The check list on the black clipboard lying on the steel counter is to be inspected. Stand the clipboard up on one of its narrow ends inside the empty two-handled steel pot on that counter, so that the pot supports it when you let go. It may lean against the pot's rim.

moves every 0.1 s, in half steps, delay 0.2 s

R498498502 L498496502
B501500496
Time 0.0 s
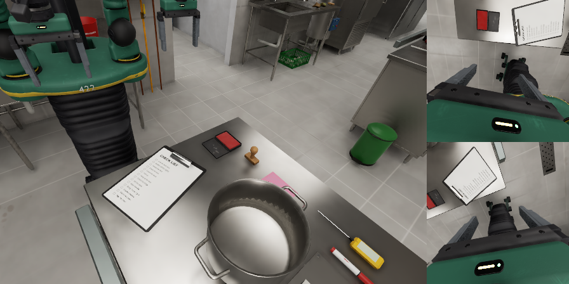C544 R408580383500600500413500451110e347512432 L478580452500600500413500451110e414507497

B504500487
L496498499 B507500474
B511499461
B514499449
B516499440
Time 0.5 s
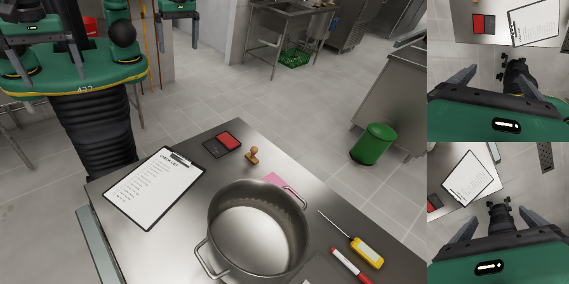C544 R402580378500600500409500458110e345512431 L477580441500600500409500458110e416507490

B518499433
B520498428
R495496503 B521498426
B521498426
B519499429
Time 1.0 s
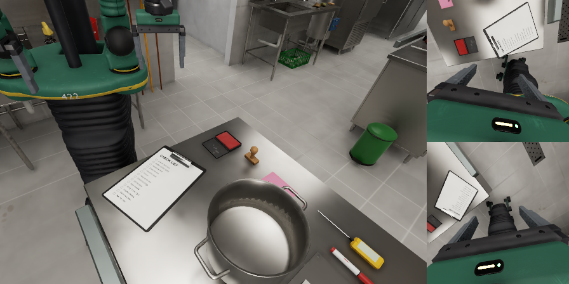C544 R377580362500600500402500482110e334512428 L465580403500600500402500482110e419507467

B518499435
B516499442
B513499452
B510499464
B507500477
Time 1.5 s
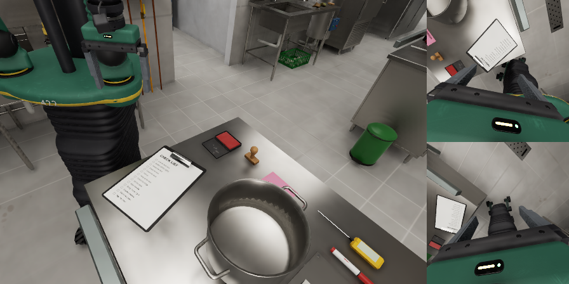C544 R351581353500600500400500505110e325512427 L446580373500600500400500505110e416507445

B503500489
hold
hold
hold
hold
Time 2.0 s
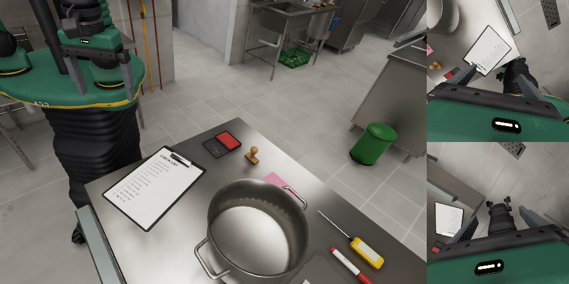C544 R346580352500600500400500510110e323512427 L442580368500600500400500510110e415507441

hold
hold
hold
hold
L512518514500494500460
L526542523500488500460
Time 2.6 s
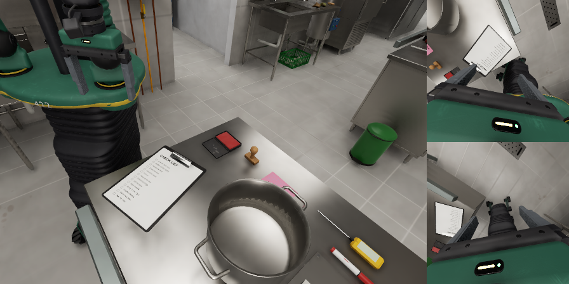C544 R346580352500600500400500510110e323512427 L442580368500600500400500510110e415507441

L539562532500482500460
L546574539500480500460
L549582542498478500469
L549584542498476498500
L549588544500474498500
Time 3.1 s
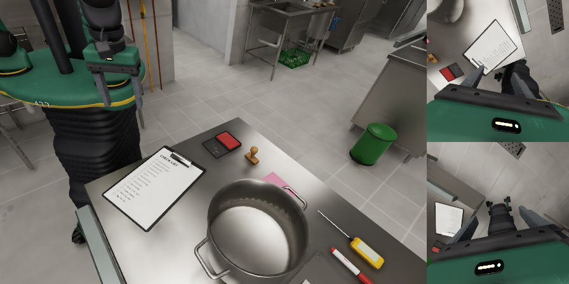C544 R346580352500600500400500510110e323512427 L451595375499600500400499496058e416507441

L548590546500472498500
L549588542498472498500
L550586538498470498500
L548586537500468498500
L544588539500468498500
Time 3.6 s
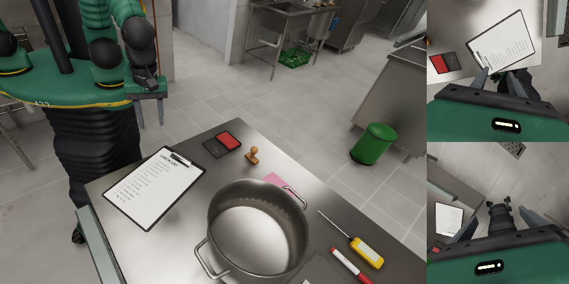C544 R346580352500600500400500510110e323512427 L465620385499600500404500472049e422508432

L540588536498466498500
L537588533498464498500
L533584531498462498500
L530580526498462498500
L527574521500462498500
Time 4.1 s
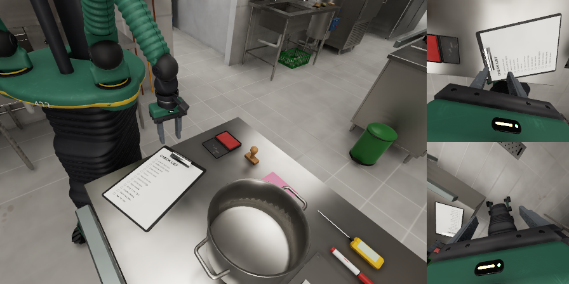C544 R346580352500600500400500510110e323512427 L476644394500600500418500443049e436515417

L521568516500464498500
L512556512498470498500
L506544509498478500500
L503532507498488500500
L499522504
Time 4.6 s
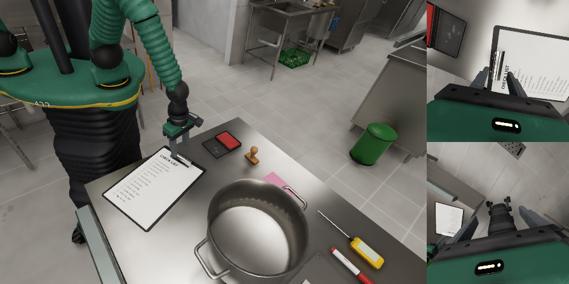C544 R346580352500600500400500510110e323512427 L482663399500600501439500420049e450525408

L498510502
hold
hold
hold
hold
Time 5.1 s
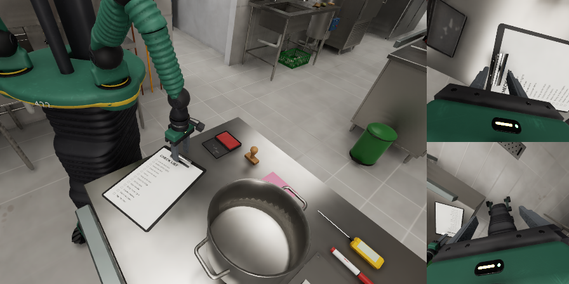C544 R346580352500600500400500510110e323512427 L482667399500600500442500418049e453527408

hold
L499494504
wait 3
L498498502
L500502502
L502506500
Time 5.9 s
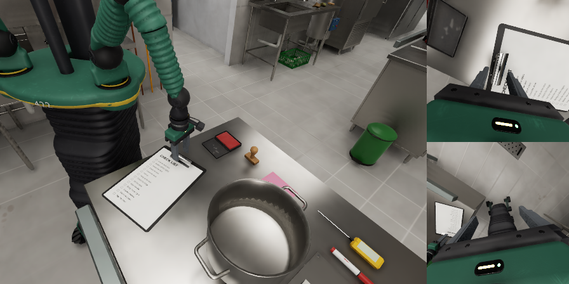C544 R346580352500600500400500510110e323512427 L482667399500600500442500419049e452527408

L502508500500498500500
L502508500
L502508500
L500508500
L498508502
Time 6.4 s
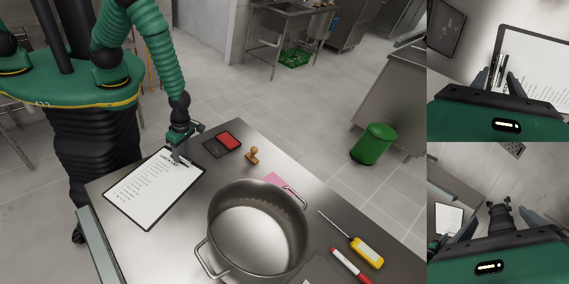C544 R346580352500600500400500510110e323512427 L483670399500600500443500418049e455529407

L498508502
L498510502
L498510502
L498508502
L498496502
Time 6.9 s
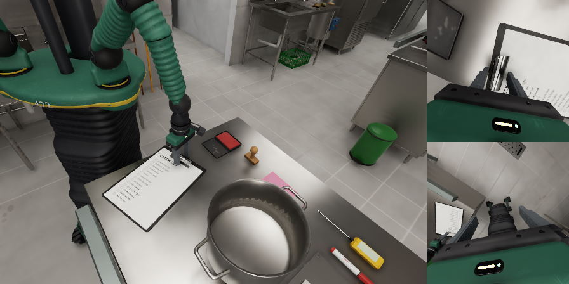C544 R346580352500600500400500510110e323512427 L483673399500600500443500418049e457531406

hold
hold
hold
hold
hold
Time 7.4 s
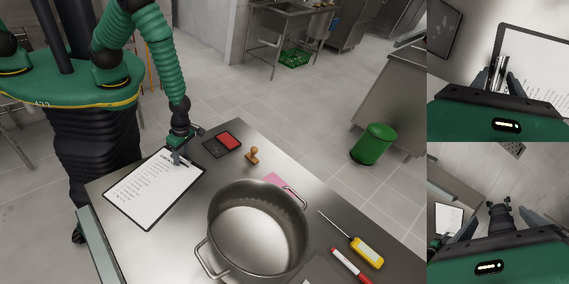C544 R346580352500600500400500510110e323512427 L483673399500600500443500418049e457531406

hold
L498496502500500500460
L498496502500500500460
L500496502500500500460
L499496504500500500470
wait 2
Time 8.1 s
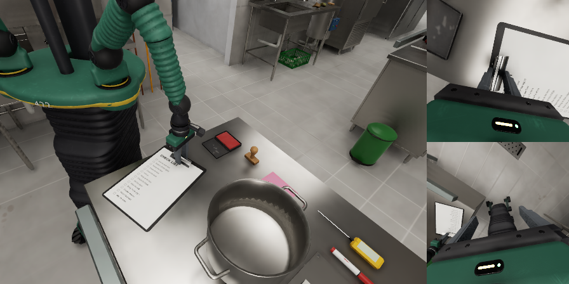C544 R346580352500600500400500510110e323512427 L483673399500600500443500418030e457531406

hold
L500470500500500498500
L503440494503502496500
L508412489507506495500
L513394486512508492500
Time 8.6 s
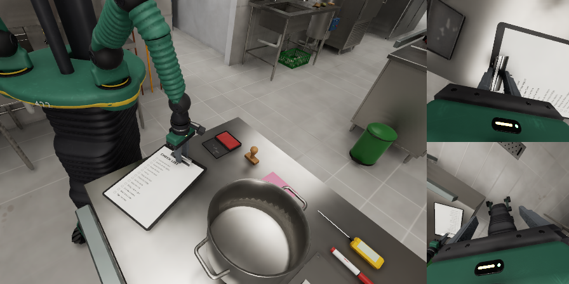C544 R346580352500600500400500510110e323512427 L484667398501600501442502418030e452527406

L520390481514508490500
L525394476514510488500
L532400471515514486500
L537402466515516486500
L540404461512518488500
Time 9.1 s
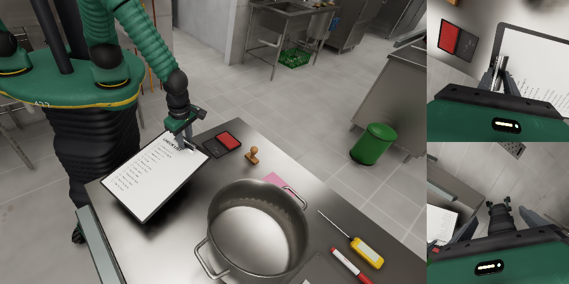C544 R346580352500600500400500510110e323512427 L489643393510599512436516425030e434519406

L543406457513518486500
L543406457513518484500
L543406455511518484500
L545406454511520484500
L546408452511520484500
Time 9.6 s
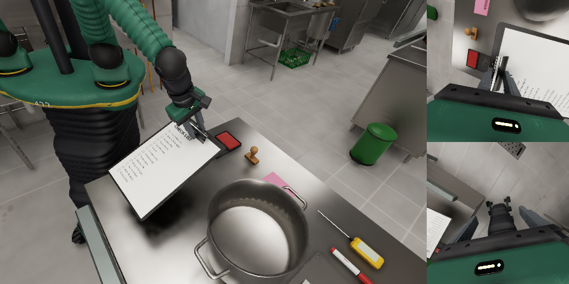C544 R346580352500600500400500510110e323512427 L501617381527594522427535441030e425517407

L546410448512520482500
L547412446510522479500
L549414446510524478500
L550414448510524478500
L551418446508524477500
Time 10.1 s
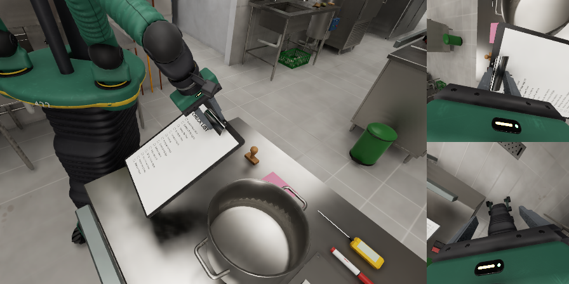C544 R346580352500600500400500510110e323512427 L514594367548584525425554461030e425520402

L554422441507524475500
L556428437507526475500
L557434435507526475500
L556440437505526474500
L555446437503526472500
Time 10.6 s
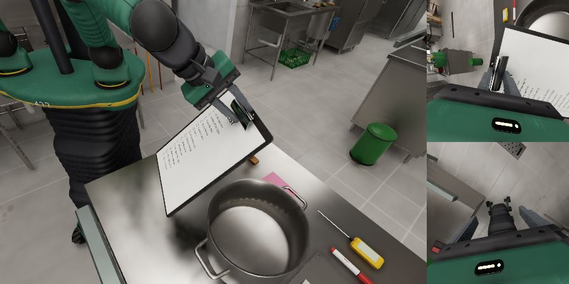C544 R346580352500600500400500510110e323512427 L528576352568571519432570481030e427524396

L553452437501528472500
L551456436501528474500
L551458436501528474500
L551462436499528473500
L551466432497528473500
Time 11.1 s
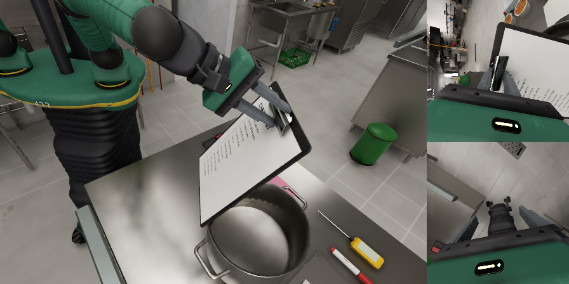C544 R346580352500600500400500510110e323512428 L544563332587549501451587499030e431531389

L549468434497526475500
L541472443496522477500
L532478457497518481500
L522486471498514487500
L511488484497510493500
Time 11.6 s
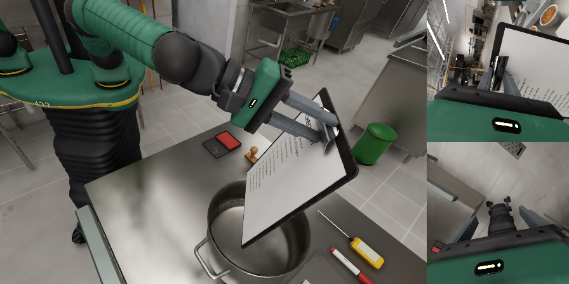C544 R346580352500600500400500510110e323512428 L557557315594529482471596506030e437539384

L503492496
hold
hold
L497494504500500498500
hold
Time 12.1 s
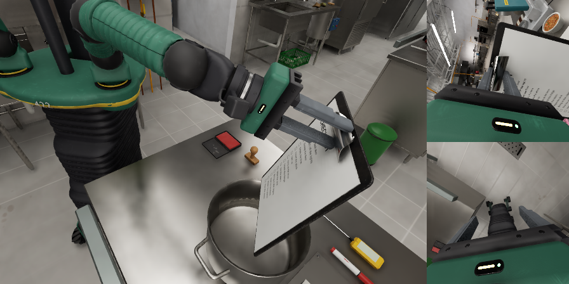C544 R346580352500600500400500510110e323512428 L559556313594527477474596506030e438540383

hold
L495494505
L495494505
L491494502
L488496498
L489506496500500502500
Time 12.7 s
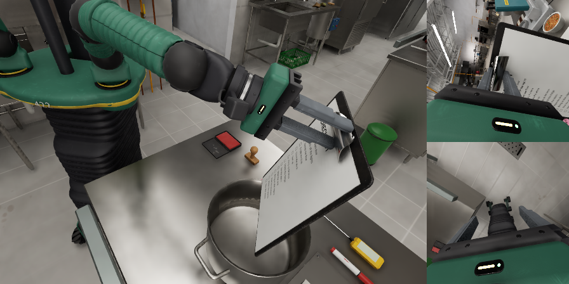C544 R346580352500600500400500510110e323512428 L559556312594526477475597506030e438541383

L496524499
L506548503499498504500
L513574505500498508500
L518590503502498511500
L518596499502500511500
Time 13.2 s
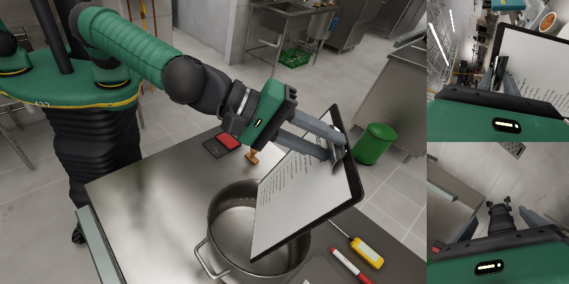C544 R346580352500600500400500510110e323512428 L559567311593529478471596506030e439545381

L516596499502500509500
L512594500502500509500
L510584502502500509500
L508570501502502509500
L506554501501502506500
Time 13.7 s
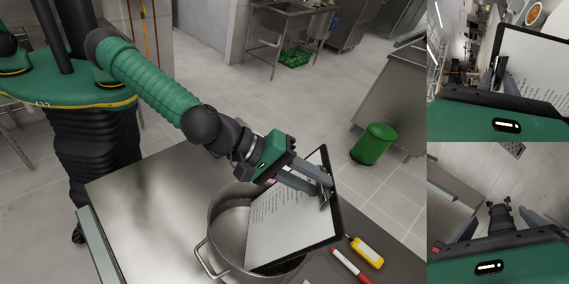C544 R346580352500600500400500510110e323512428 L565593310590537480463593508030e445556377

L506540503501500504500
L501526504501500504500
L501516506
L501508506
L501504506
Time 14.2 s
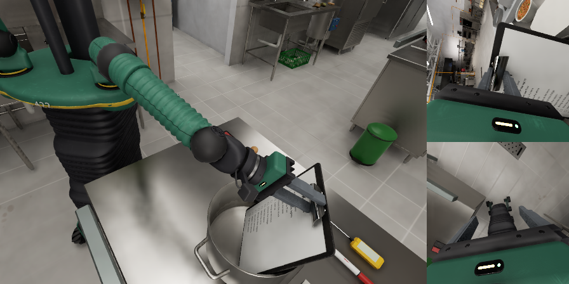C544 R346580352500600500400500510110e323511428 L566605310588542480459591509030e449562377

L501502506
hold
hold
hold
L503496507500500498500
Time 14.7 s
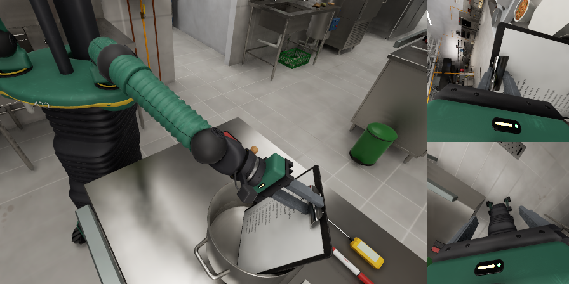C544 R346580352500600500400500510110e323512428 L566606310588543479458590509030e450562377

hold
hold
L497494504500500500500
hold
L497494504
hold
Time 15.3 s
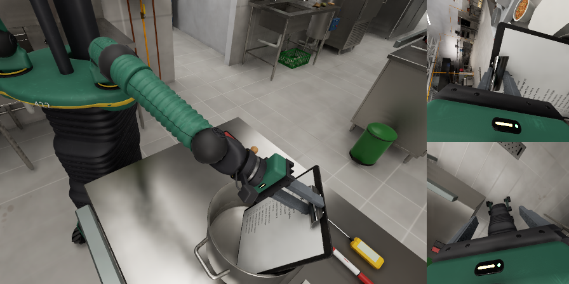C544 R346580352500600500400500510110e323512428 L566606310588543480457590509030e450562377

L497494506498500498520
hold
hold
L498496502500500500500
L491494502
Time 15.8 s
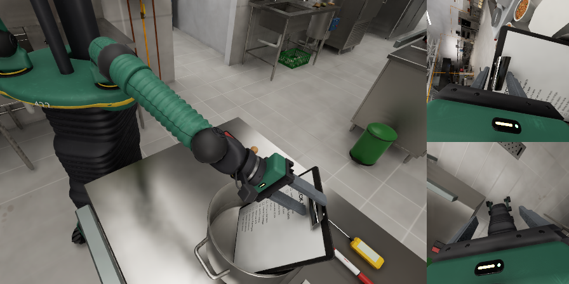C544 R346580352500600500400500510110e323512428 L566606310588543479458590508050e449562377

L476486510500500498500
L454474516
L429460523500500498500
L412454526
L410454526
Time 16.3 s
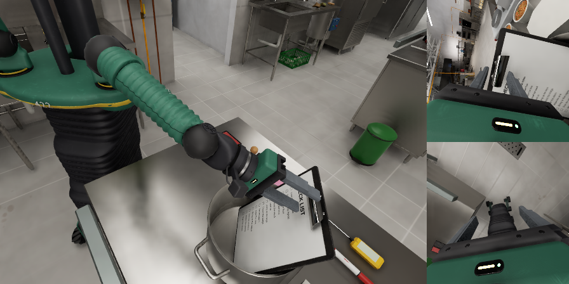C544 R346580352500600500400500510110e323512428 L558602312588542479459591509050e438553376

L423460522
L442470516
L463480511
L482490507
hold
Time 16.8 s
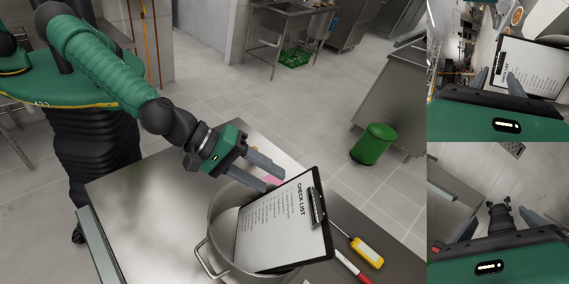C544 R345580352500600500400500510110e323512427 L541594316588542479459591509050e422543378

hold
hold
hold
hold
hold
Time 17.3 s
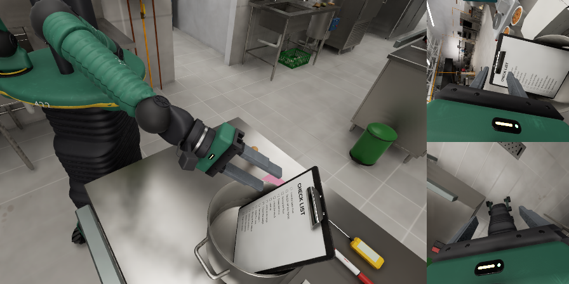C544 R346580352500600500400500510110e323512427 L540593317588542479459591509050e421542378

hold
hold
hold
hold
hold
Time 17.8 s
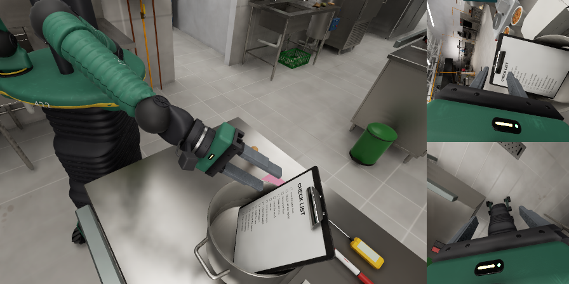C544 R346580352500600500400500510110e323512428 L540593317588542479459591509050e421542378

done
